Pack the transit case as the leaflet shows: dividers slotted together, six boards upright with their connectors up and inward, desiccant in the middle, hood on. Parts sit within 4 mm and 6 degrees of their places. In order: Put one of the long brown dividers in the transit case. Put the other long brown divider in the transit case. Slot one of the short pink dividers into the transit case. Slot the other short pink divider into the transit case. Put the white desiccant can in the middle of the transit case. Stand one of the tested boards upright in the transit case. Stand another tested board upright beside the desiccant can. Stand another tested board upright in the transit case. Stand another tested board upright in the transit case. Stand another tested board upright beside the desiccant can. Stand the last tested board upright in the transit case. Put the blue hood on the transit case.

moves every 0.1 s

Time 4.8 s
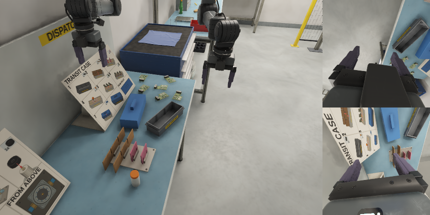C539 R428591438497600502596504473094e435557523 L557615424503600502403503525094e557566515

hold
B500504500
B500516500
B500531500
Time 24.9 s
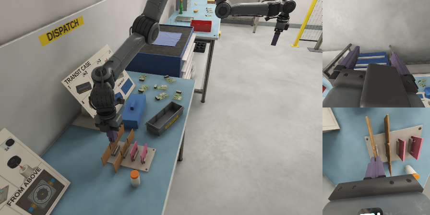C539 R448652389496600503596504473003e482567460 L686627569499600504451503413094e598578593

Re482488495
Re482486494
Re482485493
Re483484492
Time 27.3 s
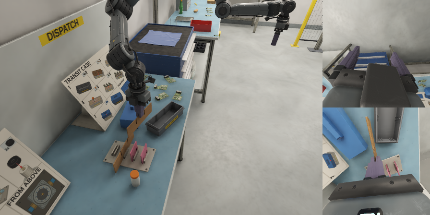C539 R476643418498600502587503451003e454552483 L686627569499600504451503413094e598578593

R530501530500507500500
R531500529501507500500
R531500529501507499500
R530501529500507499500
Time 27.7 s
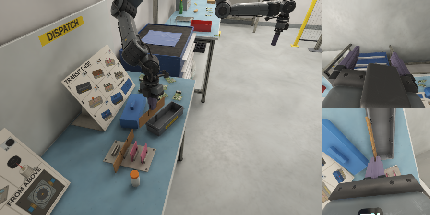C539 R490643431499600503581503442003e457556493 L686627569499600504451503413094e598578593

R524503524500505500500
R516504516500502500500
R510505510
R509506509
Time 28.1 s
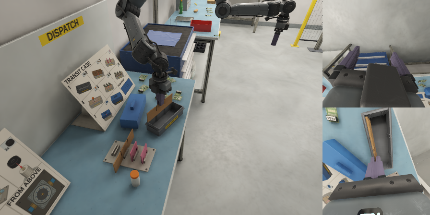C539 R498645440499600503579503438003e460558500 L686627569499600504451503413094e598578593

R507506506e507504508
R503505503
hold
hold
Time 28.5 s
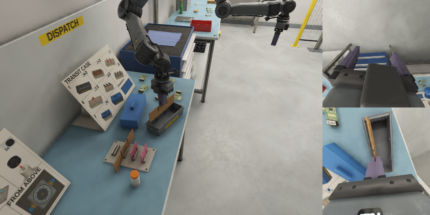C539 R500647442499600503579503438003e462559502 L686627569499600504451503413094e598578593

hold
R501503500
R501504501
R501503501
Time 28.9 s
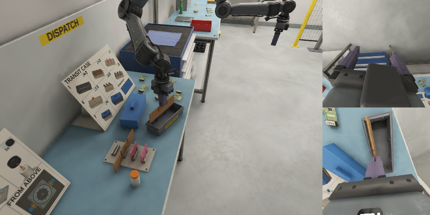C539 R500648442499600503579503438003e462559502 L686627569499600504451503413094e598578593

hold
hold
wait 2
R500500501
R500501501
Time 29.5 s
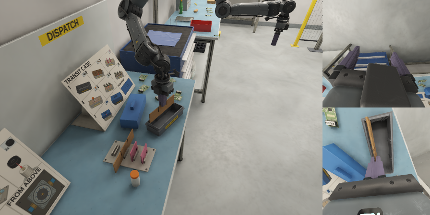C539 R500648442499600503579503438003e462559502 L686627569499600504451503413094e598578593

R500502501
R500503500
R500504500
R501504501
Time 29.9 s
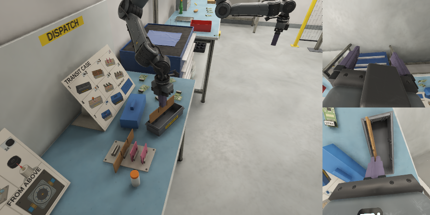C539 R500650442499600503579503438003e462559503 L686627569499600504451503413094e598578593

R501504500
hold
hold
hold
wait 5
